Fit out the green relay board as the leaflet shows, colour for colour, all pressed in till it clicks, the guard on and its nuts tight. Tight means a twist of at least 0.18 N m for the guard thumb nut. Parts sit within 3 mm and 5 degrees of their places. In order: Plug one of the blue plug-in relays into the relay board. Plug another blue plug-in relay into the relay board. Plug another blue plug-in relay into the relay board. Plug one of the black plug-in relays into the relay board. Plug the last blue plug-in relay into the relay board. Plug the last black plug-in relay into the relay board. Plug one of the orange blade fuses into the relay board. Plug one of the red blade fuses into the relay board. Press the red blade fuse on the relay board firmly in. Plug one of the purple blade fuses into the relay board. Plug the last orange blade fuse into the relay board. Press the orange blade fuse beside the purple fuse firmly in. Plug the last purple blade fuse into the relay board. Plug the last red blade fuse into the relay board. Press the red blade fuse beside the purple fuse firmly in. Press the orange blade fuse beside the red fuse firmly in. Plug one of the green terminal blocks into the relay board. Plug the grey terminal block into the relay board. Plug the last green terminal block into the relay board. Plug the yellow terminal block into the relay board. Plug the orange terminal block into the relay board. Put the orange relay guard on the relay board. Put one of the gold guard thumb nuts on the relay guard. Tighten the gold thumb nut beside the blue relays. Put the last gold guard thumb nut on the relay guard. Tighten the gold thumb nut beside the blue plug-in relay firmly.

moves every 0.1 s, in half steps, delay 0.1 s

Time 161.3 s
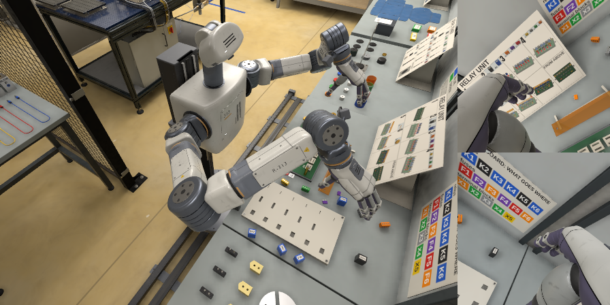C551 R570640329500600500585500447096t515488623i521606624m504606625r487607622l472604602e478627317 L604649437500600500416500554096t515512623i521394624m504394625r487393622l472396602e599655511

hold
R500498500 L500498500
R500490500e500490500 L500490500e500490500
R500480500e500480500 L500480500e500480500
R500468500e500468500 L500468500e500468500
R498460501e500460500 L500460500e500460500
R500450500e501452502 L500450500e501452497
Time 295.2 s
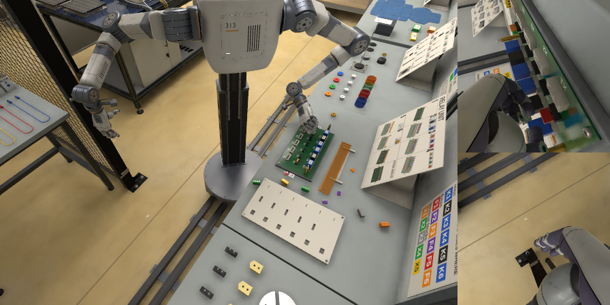C551 R364702462513571569488570430096t515488623i521606624m504606625r487607622l472604602e381617516 L602716460579550465540500592007t518469607i518438608m506456574r490459566l478461560e635637518

Lt500498500i501506500
Lt500497499i501506499
Lt500496499i501505499
Lt500496500
L501502502t500497500i500502500
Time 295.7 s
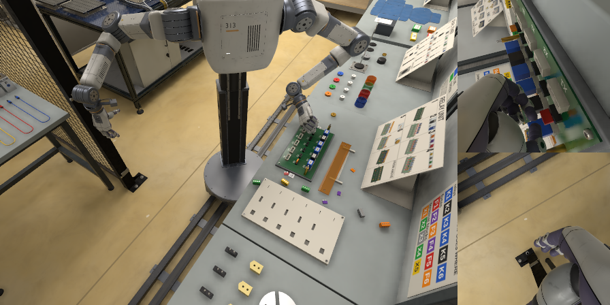C551 R364702462513571569488570430096t515488623i521606624m504606625r487607622l472604602e381617516 L602716460579550465540500592000t518465606i519447608m506456574r490459566l478461560e634637518

L502504503t500497500
L500506504t500496500
L499510503t500495500
L500512500t500500499
L500514500t501495496i501506496m500500499r500500499l501500499
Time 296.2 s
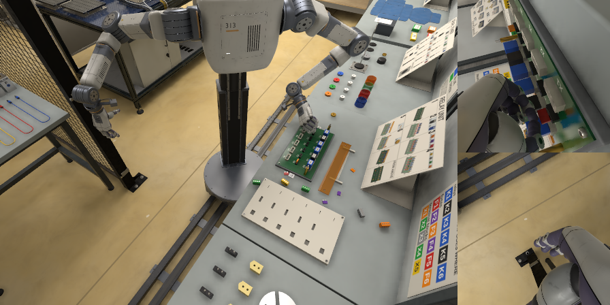C551 R364702462513571569488570430096t515488623i521606624m504606625r487607622l472604602e381617516 L602717461579550465540500592000t518460607i519448608m506456574r490459566l478461560e634638518

L500514500t502487492i503512492m500500497r500500497l501500497
Lt503481487i504517487
L499508503t503481487i504517487m500500497r500500497l501500497
L499502503m500500497r500500497l501500497
L499496503m500500497r500500497
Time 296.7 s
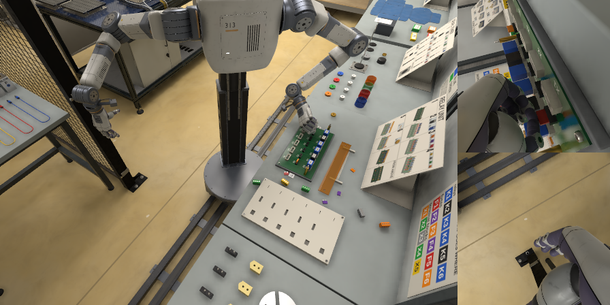C551 R364702462513571569488570430096t515488623i521606624m504606625r487607622l472604602e381617516 L602717460579550465540500592000t517459606i519450607m507456571r490459563l479461557e634638518

L501490502m500500497r500500497l500500498
L501488502m500500497r500500497l500500498
Lt503481487m500500497l500499498
L500496500m500500497r500499498l500499498
Lm500500497r500499498
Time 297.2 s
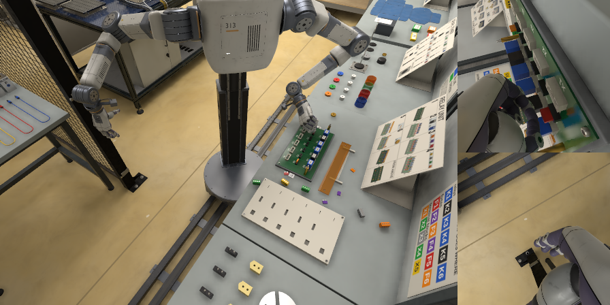C551 R364702462513571569488570430096t515488623i521606624m504606625r487607622l472604602e381617516 L602716461579550465540500592000t517459606i519450607m507456566r490460559l479460553e634637518

Lm500499498l500499499
hold
L500492500t502486491i503512491m500500502r500500501l500500501
L500482496501500502500t501496497i501502498m500500504r500500504l501501503
L502468483503500505500t500504500i499494500m500502508r500501508l501502507
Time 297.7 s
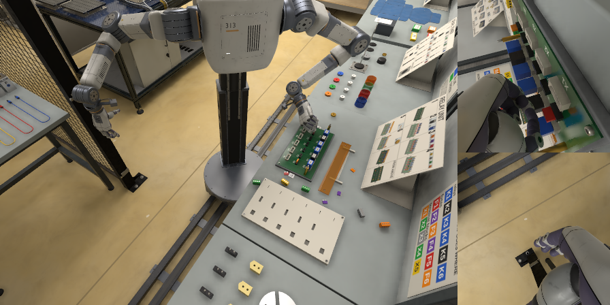C551 R364702462513571569488570430096t515488623i521606624m504606625r487607622l472604602e381617516 L602714460579550465540500592000t517459606i519449607m507455564r490459558l478459552e635637518

L503460464504500511500i499493501m499501508l500501506
L508466432510500522500t500504501m499500506
L511482405515502531500m500500502r500500502l500500502
L514490385517502539500m500500502
L515494375519502542500
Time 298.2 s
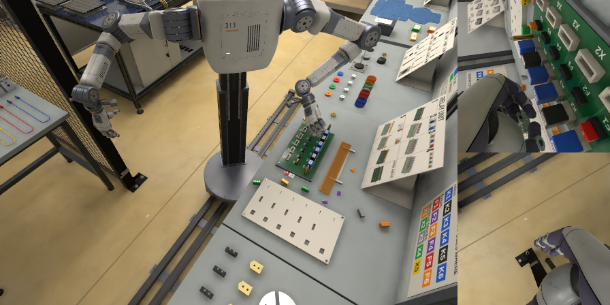C551 R364702462513571569488570430096t515488623i521606624m504606625r487607622l472604602e381617516 L603709446570565470541499591000t517463606i519442608m506457573r491460566l479461559e640628513

L516494369518500545500
L516494369520500544500
L517496371520502544500e507496446
L515496370518502545500
L514498378517500543500
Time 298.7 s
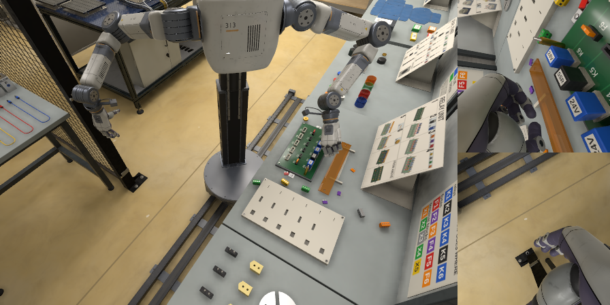C551 R364702462513571569488570430096t515488623i521606624m504606625r487607622l472604602e381617516 L606708415541589482542499591000t517464606i519442608m506457574r491460566l479461560e644624501

L514498385518500540500
L514506394517500539500
L513518396516502537500
L512530406513500532500
L509542426509500525500
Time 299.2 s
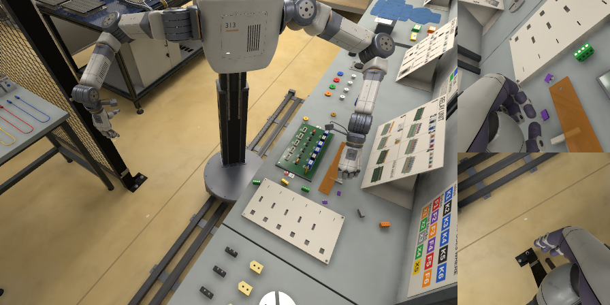C551 R364702462513571569488570430096t515488623i521606624m504606625r487607622l472604602e381617516 L608711387510599496543499590000t517464606i519442608m506457574r491460566l479461560e642628483

L504546454507500517500
L500536479
L500518496
hold
L501502502
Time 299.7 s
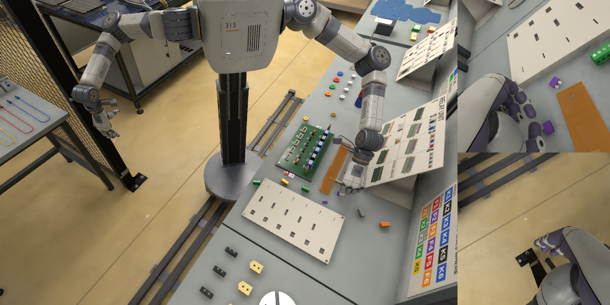C551 R364702461513571569488570430096t515488623i521606624m504606625r487607622l472604602e381617516 L609719379500600500543500590000t517464606i519442608m506457574r491460566l479461560e636635472

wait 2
Lt500501501i499499502
Lt501507508i498491510
Lt500520516i496473517
Lt501539516i496463513
Lt498537509i499468505
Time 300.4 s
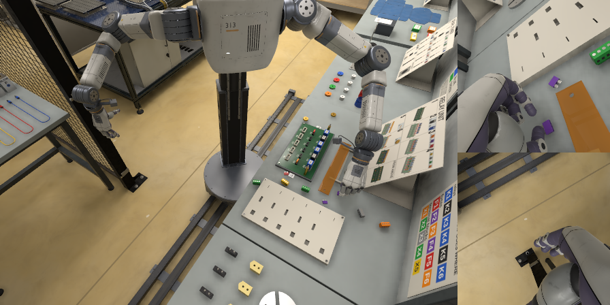C551 R364702462513571569488570430096t515488623i521606624m504606625r487607622l472604602e381617516 L609719379501600500543500590014t518472616i516430620m506457574r491460566l479461560e636635472

Lt497526500i501479498
Lt497512498
hold
hold
hold
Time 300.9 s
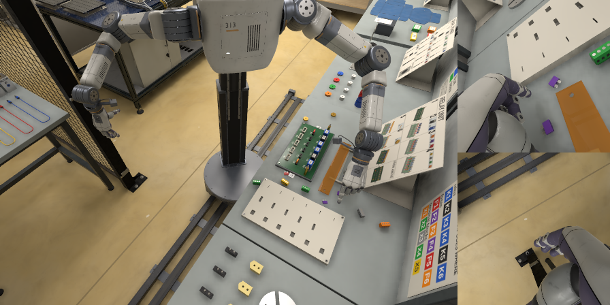C551 R364702462513571569488570430096t515488623i521606624m504606625r487607622l472604602e381617516 L609719379501600500543500590070t515512623i515396624m506457575r491460566l479461560e636635472

Li500498499
hold
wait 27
L498502501t500490501i500505500
L498504501501502502500t500483501i500511500
L498510501t500485501
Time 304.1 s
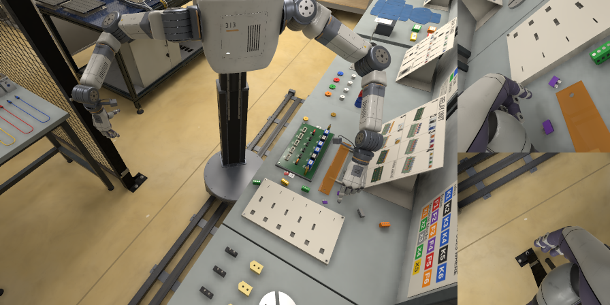C551 R364702462513571569488570430096t515488623i521606624m504606625r487607622l472604602e381617516 L609719379501600500543500591066t515510624i515401626m506457575r491460566l479461560e636635472

L500512500t500487500i500505498
L498514501t500486500i500509499
L498516501t500487500i500513500
L498516501t500489500i500513500
L500514500t500491500i500512500
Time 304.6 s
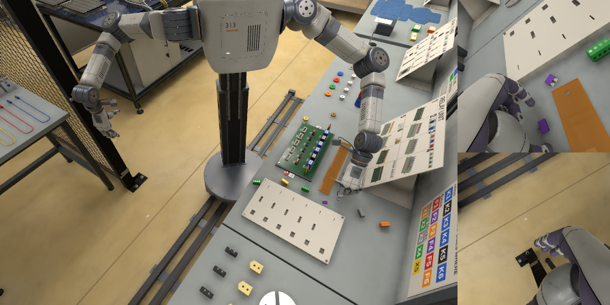C551 R364702462513571569488570430096t515488623i521606624m504606625r487607622l472604602e381617516 L609722380500600500543500590033t515485624i515418625m506457575r491460566l479461560e635636471

L502510499t500496500i500507500
Lt501494499i501509499m500500499r499500499l500500499
L501502502t500498500i500504500m500499500r499500500l500499500
Li500501500
Lt501485496i501514496m500500498r500500499l500500499
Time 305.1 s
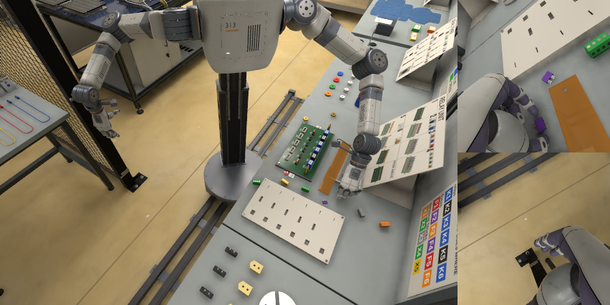C551 R364702462513571569488570430096t515488623i521606624m504606625r487607622l472604602e381617516 L609724379500600500543500590016t515475624i516432625m506457574r490460566l479461559e635637471

L500502500t503472490i504527490m500500497r500500497l500500497
Lm500500497l501500497
Lt501491498i501508498m500500497r500500497l501499497
Lt500500501i498500501m500500497r500500497
L502502499500502500500t500505502i498495502m500500497l500500498
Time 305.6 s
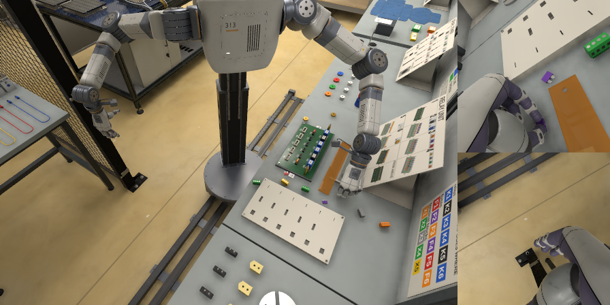C551 R364702462513571569488570430096t515488623i521606624m504606625r487607622l472604602e381617516 L609724380500600500543500590000t516463621i518444622m506456571r490460563l479460556e635637471

L503504496500506500500m500500497r500499497l500500498
L508504489500514500500t500500501i499500501m500500497l500500498
L516504480500526500500m500500497r500499498l500499498
L522504469500540500500r500499498
L524504461500548500500m500499499
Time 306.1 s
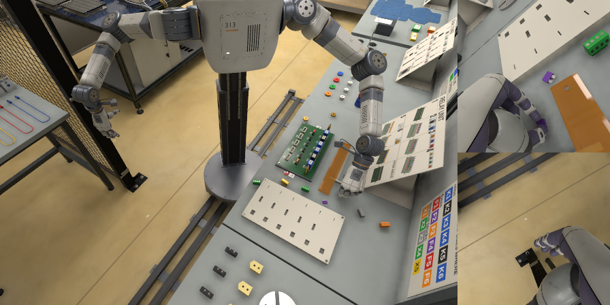C551 R364702462513571569488570430096t515488623i521606624m504606625r487607622l472604602e381617516 L610724378500600500551500586000t517463623i516442624m506456565r490459559l478459553e633639469

L522506458500550500500r500499499
L521506461500548500500
L516506471500538500500
L511506482500524500500
L505504493500512500500
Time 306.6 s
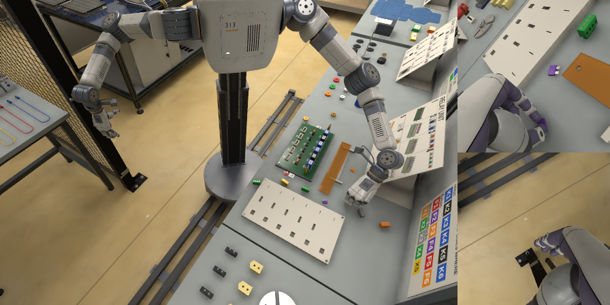C551 R364702462513571569488570430096t515488623i521606624m504606625r487607622l472604602e381617516 L615723369500600500579500561000t517463623i516443624m506455564r490458557l478459552e623643453

hold
L502506499500502500500
hold
hold
hold
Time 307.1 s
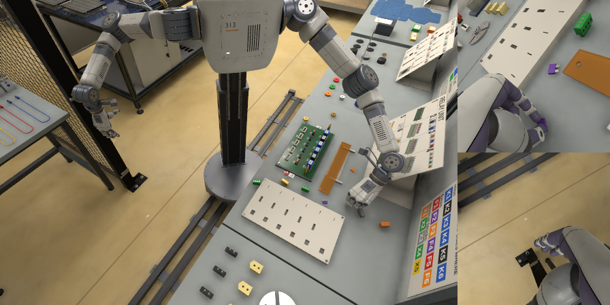C551 R364702462513571569488570430096t515488623i521606624m504606625r487607622l472604602e381617516 L616723368500600500583500556000t517463623i516443624m506455564r490458557l478459552e621642450

Lt499503500i500498500m500500502r500500502l501500501
Lt498508501i499493501m500501505r500500504l501501504
L502504499t498511502i499490502m500501508r500502508l501502506
Lt499511502i499492501m500500504
Lt499511502m500500502l500501504
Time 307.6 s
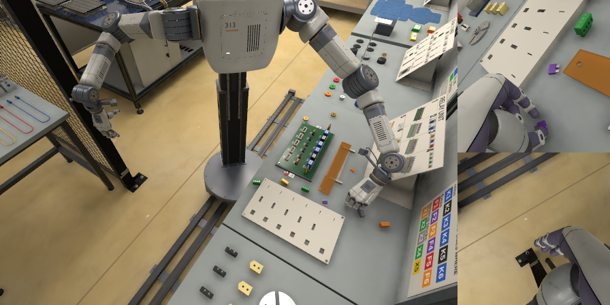C551 R364702462513571569488570430096t515488623i521606624m504606625r487607622l472604602e381617516 L616723368500600500583500556007t515468623i515435626m506456571r490460563l479461557e621642450

Lt500509502m500500502l500500502
Lt500508501m500500503r500500501
hold
Lt500501500
L500500500
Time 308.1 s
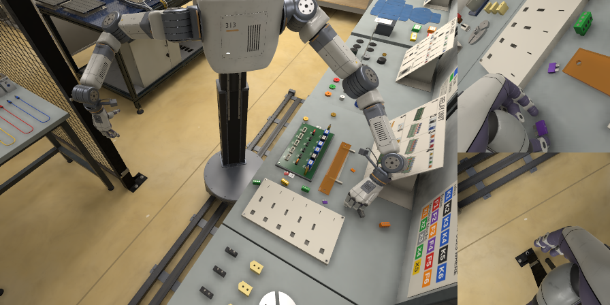C551 R364702462513571569488570430096t515488623i521606624m504606625r487607622l472604602e381617516 L616724368500600500583500556019t515478625i515432625m507456574r490460566l479461560e621642450

L500490500t500499500
L500480500t500498500
L502470499t500497500
L501470502t500497500
L500478500
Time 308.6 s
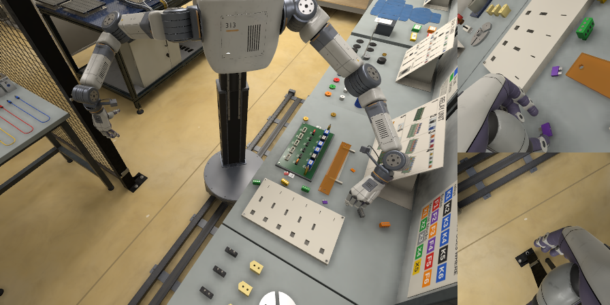C551 R364702462513571569488570430096t515488623i521606624m504606625r487607622l472604602e381617516 L616720368500600500583500556017t515476625i515432625m507456574r490460566l479461560e623641451

hold
hold
hold
L500500500500496500500
L500500500501490502500e507494505
L500500500504478503500
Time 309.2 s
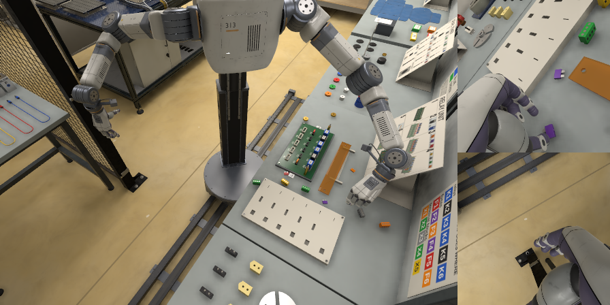C551 R364702461513571569488570430096t515488623i521606624m504606625r487607622l472604602e381617516 L616718368500600500582500557015t515475625i515432625m507456574r490460566l479461560e624640453

L502500499505462504500
L503500501506446506500
L504502503507436508500
L504500503505430509500
L504500503503428510500
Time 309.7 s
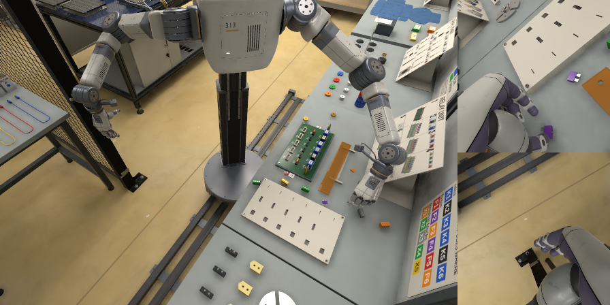C551 R364702461513571569488570430096t515488623i521606624m504606625r487607622l472604602e381617516 L616718368495600504558500582015t515475625i515432625m507456574r490460566l479461560e629639459

L503500501503430510500
L501500502502432512500
L501500502501432511500e508508530
L502500503500432512500e495536540
L502502503500430512500
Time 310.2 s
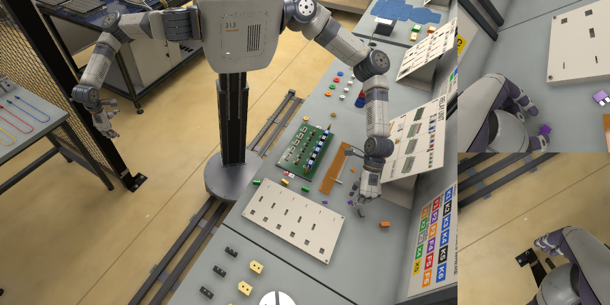C551 R364702461513571569488570430096t515488623i521606624m504606625r487607622l472604602e381617516 L616718369485599500503500600015t515475625i515432625m507456574r490460566l479461560e634636467

L504502503497428511500
L504500503496426509500
L504500503493426508500
L502500503493426508500
L502502503491426509500
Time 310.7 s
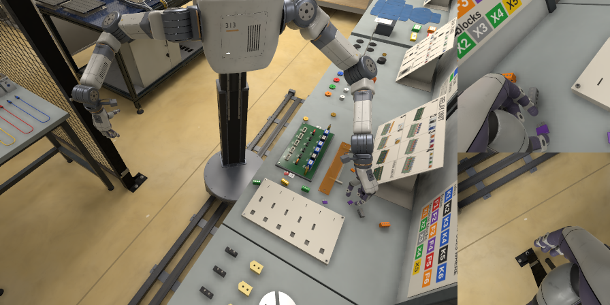C551 R364702462513571569488570430096t515488623i521606624m504606625r487607622l472604602e381617516 L616718369480597487446500584015t515475625i515432625m507456574r490460566l479461560e629647474

L500502504490426508500
L500502504491426505500
L497502504491428505500
L497502504490428503500
L497502504489426501500
